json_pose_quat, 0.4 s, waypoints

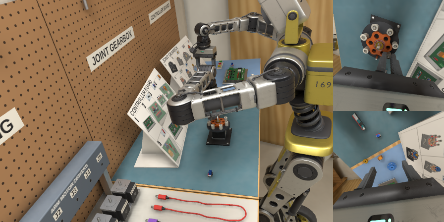R 470 -200 182, 0 0 -100, 100 -5 0, 73. L 337 90 94, 0 0 -100, 96 26 0, 13. Base. Camera -72 987 728, 50 -70 -50, -86 -49 -18
{"right": {"position": [0.470, -0.200, 0.182], "rotation": [0.002, 0.725, 0.689, -0.001], "gripper": 0.073}, "left": {"position": [0.337, 0.090, 0.094], "rotation": [0.000, 0.607, 0.795, -0.001], "gripper": 0.013}, "base": [0.000, 0.000, 0.000]}

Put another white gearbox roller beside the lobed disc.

{"right": {"position": [0.470, -0.200, 0.183], "rotation": [0.003, 0.725, 0.689, 0.000]}, "left": {"rotation": [0.001, 0.606, 0.795, 0.000], "gripper": 0.024}}
